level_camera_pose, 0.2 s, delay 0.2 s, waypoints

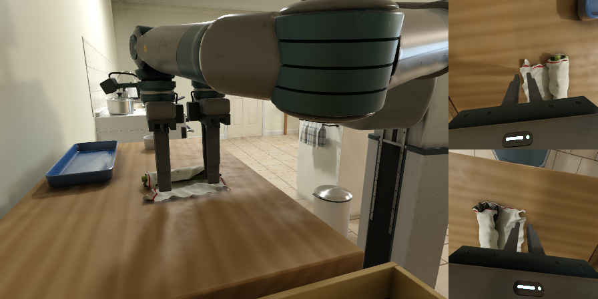R -31 193 543, 0 100 0, 30 0 -95, 20. L -126 196 510, 0 100 1, -30 -1 95, 20. Base. Camera 235, 0 24 97, 100 2 0
R492548386500600500530500405020 L469549378500600501470499595020 B500500500

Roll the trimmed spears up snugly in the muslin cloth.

R492551385500600500530500405020 L469551377500600501470499595020
